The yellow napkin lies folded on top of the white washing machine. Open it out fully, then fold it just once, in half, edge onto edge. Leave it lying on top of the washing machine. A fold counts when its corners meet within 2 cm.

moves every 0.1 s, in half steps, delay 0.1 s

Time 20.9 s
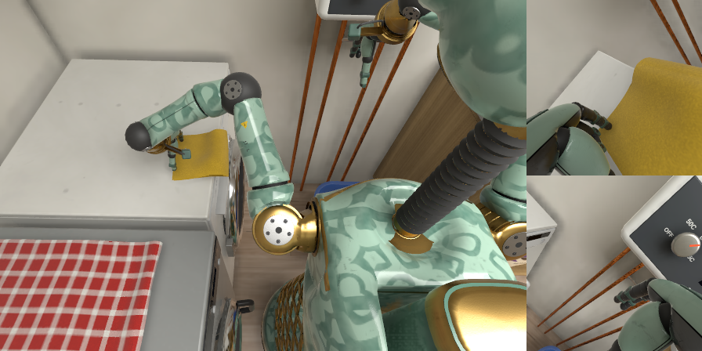C556 R552587375500600500502500600080t513490603i518589604m503590605e599560325 L451645363499600501499501400058t511508602i513412604m505463562e496578342

L565504491
L542504494t505499500i500499500
hold
Lt504500500
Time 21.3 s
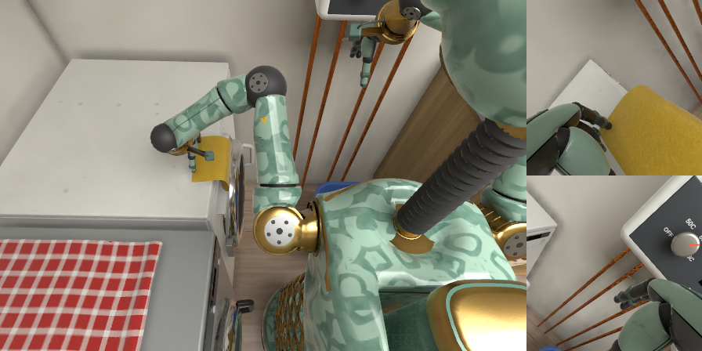C556 R552587375500600500502500600080t513490603i518589604m503590605e599560325 L460645362499600501498501400057t514507603i513411603m505463562e503576342

hold
hold
hold
hold
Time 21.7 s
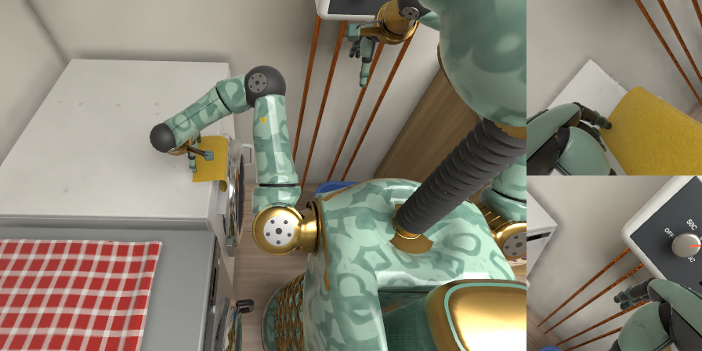C556 R552587375500600500502500600080t513490603i518589604m503590605e599560325 L459645362500600501498501400058t514507603i513411603m505463562e503576342

Lt502500500
L503504497
hold
Lt501499500
